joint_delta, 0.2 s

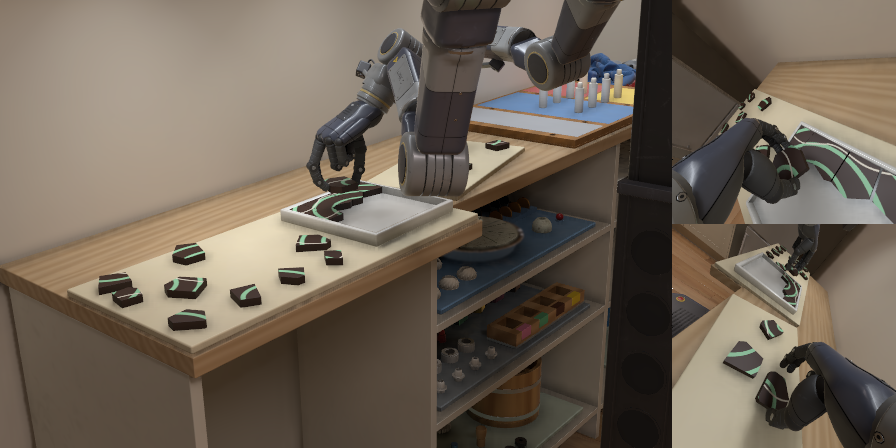R joints 34 50 -16 38 49 -99 -107, 532 -342 47, 1 1 -100, 10 100 1, 64, tips 15 8 124, 23 86 126, 6 87 126, -10 40 66, -22 39 59. L joints -34 27 -10 81 -36 -115 93, 448 53 85, 1 2 -100, -42 -91 -2, 43, tips 15 -17 125, 24 -75 126, 7 -76 125, -10 -43 56, -22 -42 51. Torso joints 695. Base. Camera -543 1140 532, 64 -69 -34, -74 -67 -4

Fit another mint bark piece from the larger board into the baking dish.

R500500500500500500500501t500500500i500500500m500500500r500500500l500500500 L384525651442439500551485t501492499i499504499m500505499r500500500l500500500 B500500500
